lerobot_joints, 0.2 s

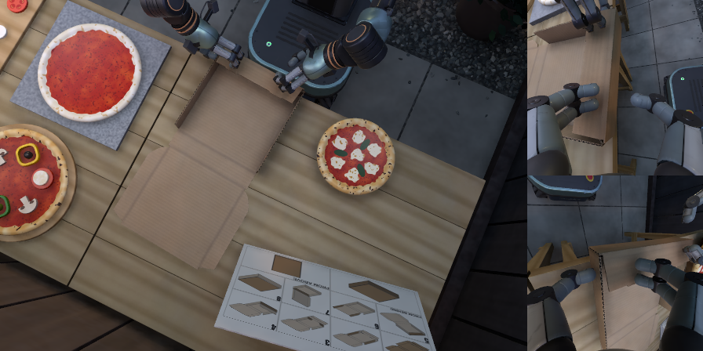R joints 15 -7 90 25 -105 -81, 484 -77 38, -4 51 -86, 2 86 51, 49, tips 0 -34 131, 12 33 132, -12 33 132. L joints -3 -6 108 34 -89 -6, 454 65 50, 24 -63 -74, -94 4 -34, 39, tips 0 28 129, 12 -27 131, -12 -29 131. Torso joints 739. Base. Camera 852 206 1086, -14 -7 -99, -44 90 0
{"right_j1.pos": 14.6, "right_j2.pos": -6.7, "right_j3.pos": 90.3, "right_j4.pos": 25.3, "right_j5.pos": -105.0, "right_j6.pos": -81.0, "right_grip.pos": 39, "right_thumb_x.pos": 0.0, "right_thumb_y.pos": -33.7, "right_thumb_z.pos": 131.0, "right_index_x.pos": 11.5, "right_index_y.pos": 32.6, "right_index_z.pos": 131.9, "right_middle_x.pos": -11.5, "right_middle_y.pos": 32.9, "right_middle_z.pos": 131.7, "left_j1.pos": -2.7, "left_j2.pos": -5.6, "left_j3.pos": 108.2, "left_j4.pos": 33.9, "left_j5.pos": -89.1, "left_j6.pos": -6.2, "left_grip.pos": 31, "left_thumb_x.pos": 0.0, "left_thumb_y.pos": 28.5, "left_thumb_z.pos": 129.1, "left_index_x.pos": 11.5, "left_index_y.pos": -27.5, "left_index_z.pos": 130.7, "left_middle_x.pos": -11.5, "left_middle_y.pos": -28.7, "left_middle_z.pos": 131.5, "t1.pos": 738.8, "forward.pos": 0.0, "left.pos": 0.0, "turn_left.pos": 0.0}

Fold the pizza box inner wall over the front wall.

{"right_j1.pos": 15.4, "right_j2.pos": -7.1, "right_j3.pos": 88.8, "right_j4.pos": 25.5, "right_j5.pos": -106.0, "right_j6.pos": -83.5, "right_grip.pos": 37, "right_thumb_x.pos": 0.0, "right_thumb_y.pos": -30.7, "right_thumb_z.pos": 130.9, "right_index_x.pos": 11.5, "right_index_y.pos": 32.8, "right_index_z.pos": 132.0, "right_middle_x.pos": -11.5, "right_middle_y.pos": 33.8, "right_middle_z.pos": 132.7, "left_j1.pos": -3.1, "left_j2.pos": -5.5, "left_j3.pos": 108.0, "left_j4.pos": 34.1, "left_j5.pos": -89.3, "left_j6.pos": -6.2, "left_grip.pos": 30, "left_thumb_x.pos": 0.0, "left_thumb_y.pos": 28.4, "left_thumb_z.pos": 129.2, "left_index_x.pos": 11.5, "left_index_y.pos": -27.7, "left_index_z.pos": 130.9, "left_middle_x.pos": -11.5, "left_middle_y.pos": -25.8, "left_middle_z.pos": 132.1, "t1.pos": 738.4, "forward.pos": 0.0, "left.pos": 0.0, "turn_left.pos": 0.0}
